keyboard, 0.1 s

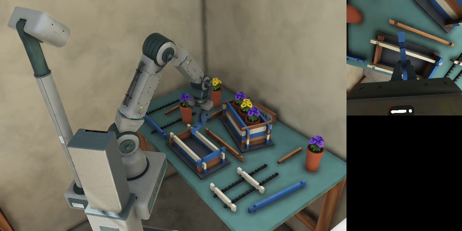R 55 957 1260, 0 100 0, 83 0 -55, 11. Base. Camera 1913, -5 59 81, 100 9 0

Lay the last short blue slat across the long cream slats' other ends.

> a19 f3 w12 e4 x4
